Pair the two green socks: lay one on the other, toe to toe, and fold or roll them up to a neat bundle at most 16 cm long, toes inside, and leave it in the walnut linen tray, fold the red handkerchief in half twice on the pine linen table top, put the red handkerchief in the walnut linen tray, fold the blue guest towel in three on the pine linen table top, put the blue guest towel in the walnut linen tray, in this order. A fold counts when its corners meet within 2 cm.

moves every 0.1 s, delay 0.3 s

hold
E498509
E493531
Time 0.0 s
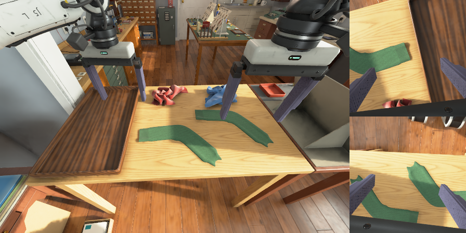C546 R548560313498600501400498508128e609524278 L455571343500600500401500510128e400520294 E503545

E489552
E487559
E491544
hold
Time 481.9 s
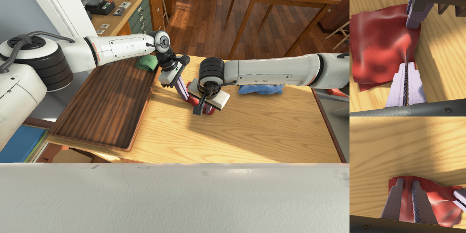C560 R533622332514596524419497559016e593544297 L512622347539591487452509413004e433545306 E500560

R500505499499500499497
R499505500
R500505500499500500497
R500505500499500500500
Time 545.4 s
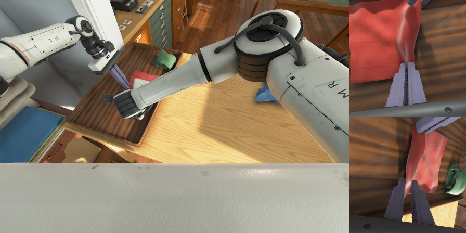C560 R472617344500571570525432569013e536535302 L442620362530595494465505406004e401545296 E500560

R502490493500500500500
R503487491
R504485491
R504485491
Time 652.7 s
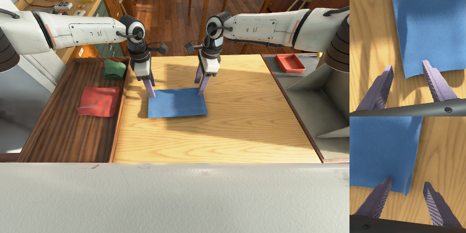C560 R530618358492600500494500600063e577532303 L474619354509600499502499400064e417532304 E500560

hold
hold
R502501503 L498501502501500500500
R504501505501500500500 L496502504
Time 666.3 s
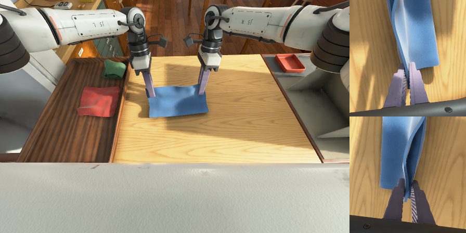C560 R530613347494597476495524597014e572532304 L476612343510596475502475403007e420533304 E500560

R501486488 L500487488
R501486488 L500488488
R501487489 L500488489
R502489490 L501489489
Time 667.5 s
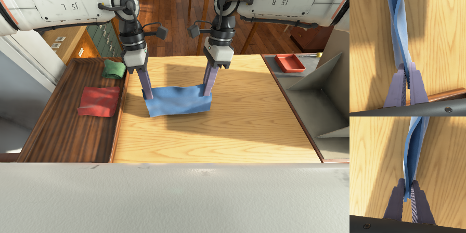C560 R531598333494597476495524597014e586522300 L476598329510596475502475403007e410523301 E500560

R501488494 L500488495
R500487495 L500487495
R500487496 L500487495
R501488497 L500487496
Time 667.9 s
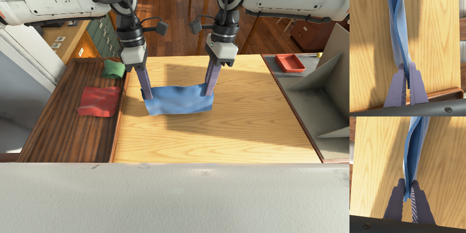C560 R531593330494597476495524597014e588519298 L477593326510596475502475403007e408521300 E500560

R501488497e501491497 L500488497
R501490497 L500490497
R500492498 L500492498
R500495499 L500495499
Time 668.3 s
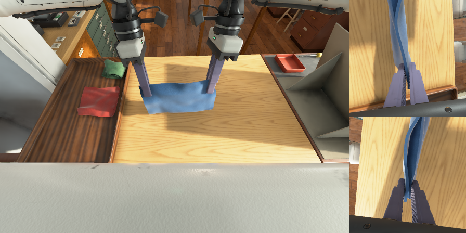C560 R532588329494597476495524597014e590517297 L477588324510596475502475403007e407518299 E500560

hold
hold
hold
hold
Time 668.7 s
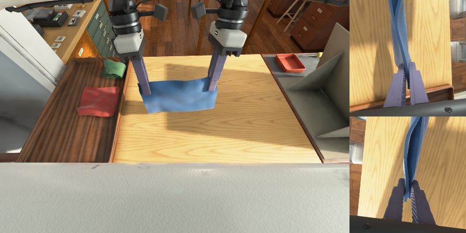C560 R532585328494597476495524597014e590514296 L477584324510596475502475403007e407517298 E500560

B500500504
B500500515
L499500500 B500500530
R499500500500499500500 L498500500 B500500545
B500500557
R499500500500499500490 L498500500500499500500 B500500566
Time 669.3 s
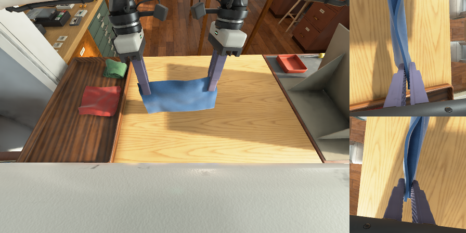C560 R531585328494597476495524597014e590514296 L477585324510596475502475403007e407517298 E500560

B500500569
R499499500500500500500 B500500569
R500499500500500500495 B500500564
R501500500500500500495 B500500556
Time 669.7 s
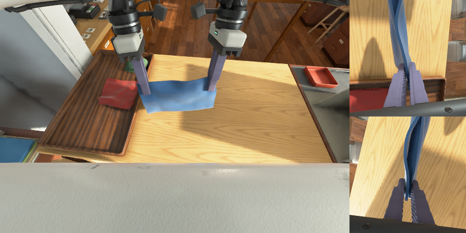C560 R531585328494597476494524597013e590514296 L476585323510596475502475403007e406517298 E500560

R501500500500500500495 B500500544
L501500500 B500500530
R502500500 B500500514
L502500500
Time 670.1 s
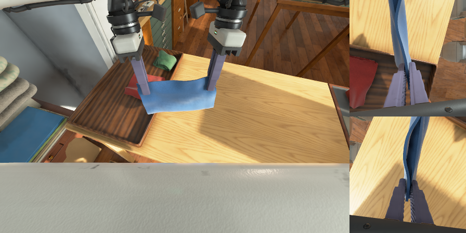C560 R531584328494597475494524597011e590514297 L476585324511596475503475403007e406517298 E500560

hold
L500499500
hold
hold
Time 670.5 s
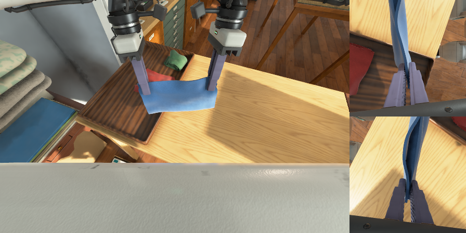C560 R532585328494597475495524597011e590514296 L477585324511596475503475403007e407517298 E500560

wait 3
R500500500500500500500
R498500499 L498500500
R494500498500501500500 L493500500500501500500
R489501496500502500500 L488500501499502500500
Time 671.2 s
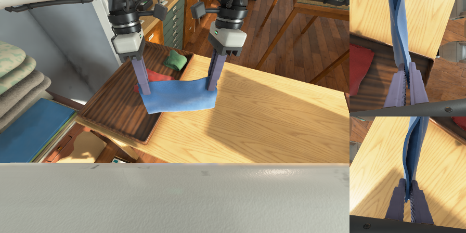C560 R532585328494597475495524597011e590514296 L477584324510596475503475403007e407517298 E500560

R486501495499503500500 L486500501499503501500
R485501495499503500500 L486501501499503501500
R483500495499503501500 L485501501500503500500
R482500494500503501500 L484501501500503500500
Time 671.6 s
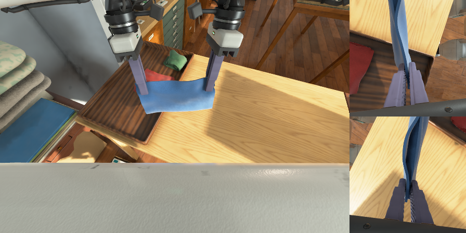C560 R529585327493597475497524597011e588514297 L474584324510596474501474403007e405517297 E500560

R481501494500504500500 L483500501499504500500
R480501494499504500500 L483500501499504501500
R480501493499504500500 L482501501499504501500
R479501492499504501500 L481501501499505500500
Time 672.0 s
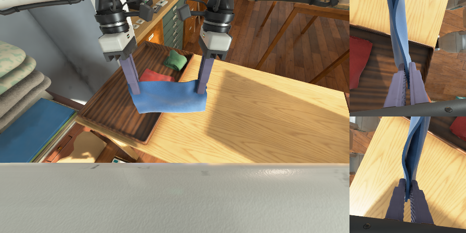C560 R522585325492596475502526597011e585514298 L468585324509596474496474404007e402518296 E500560

R479501492499505501500 L480501502499505500500
R479501493499505500500 L480501502499505500500
R479501493499505500500 L479501501499505501500
R478501493499505500500e487497502 L479501501499505501500
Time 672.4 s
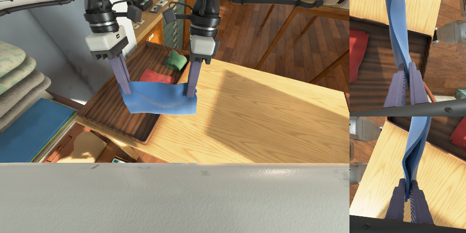C560 R513586322490596474508527596011e580514300 L460585325506596472490472404007e398519294 E500560

R479500494499505501500 L478501501499505500500
R479500494500505501500 L478501501499505500500
R478501493499505500500 L479501501499505500500
R478501493499505500500 L479501501499505501500e494498495
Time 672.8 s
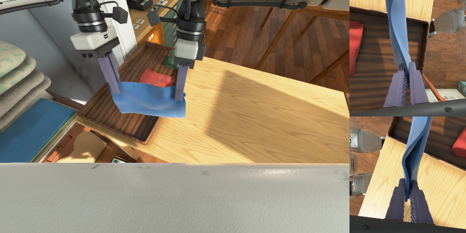C560 R504586318488596473514528595011e574514302 L451586325504595470483471406007e395519292 E500560

R477500493499505500500 L479502501499505501500
R478500493499505501500 L480502502499505500500
R478500493499505501500 L480502502499505500500
R478500493499505500500 L480501502499505500500
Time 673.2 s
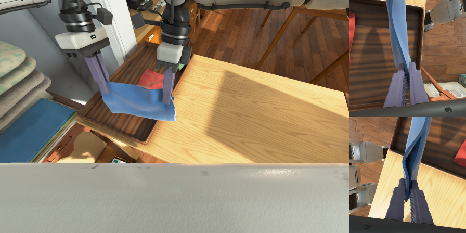C560 R494587315486595473521529593011e568514303 L441586326501595469477470408007e391520289 E500560

R479501492499504500500 L480501501499505500500
R480501493499504500500 L480501501499505500500
R481500494500505501500 L481501502499505501500
R481501494500505501500 L482501502499504501500
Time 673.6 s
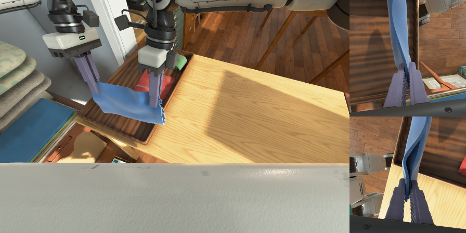C560 R484587312484595473527530591011e561514303 L432587327499595467470469410007e388521287 E500560

R482501494499504500500 L484501501499504501500
R482501495499504500500 L484501501500504500500
R483500496499504500500 L484500501500504500500
R485500495499503500500 L486499501499503500500
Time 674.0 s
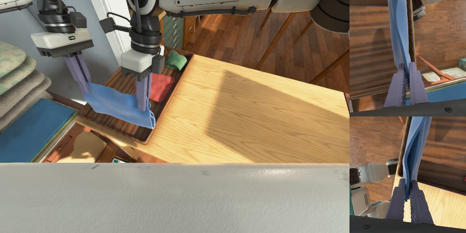C560 R476587309482595474533531589011e556515303 L424587327497594466465467412007e386522286 E500560

R486501495499503500500 L487500501499503500500
R489501497500503500500 L490501501500503500500
L494500501
L498499500500501501500
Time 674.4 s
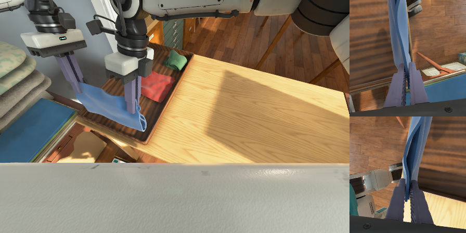C560 R468587307481594473537532587011e549515303 L418588328495594466460467414007e385522285 E500560

hold
hold
R500500499
hold
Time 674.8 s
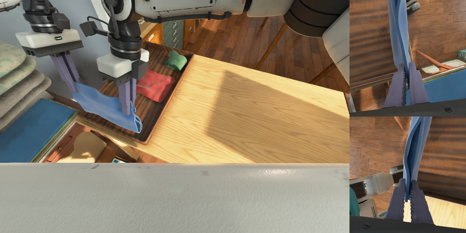C560 R465588306480594474539532586011e547515303 L415588328494594466458466416007e384522284 E500560

hold
hold
R500504501 L500504501
R500508501499500500500 L500508501
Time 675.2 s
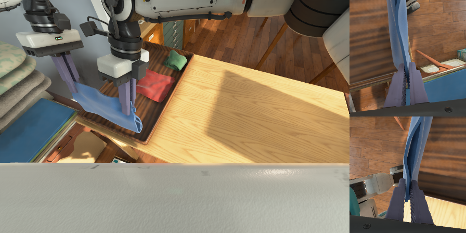C560 R465588306480594474539532586011e547515303 L415588328494594466458466416007e384522284 E500560

R500511502 L500510501499500500500
R501511502e500504501 L499511502
R501512501499501501500 L499513503
R500512502 L500513503
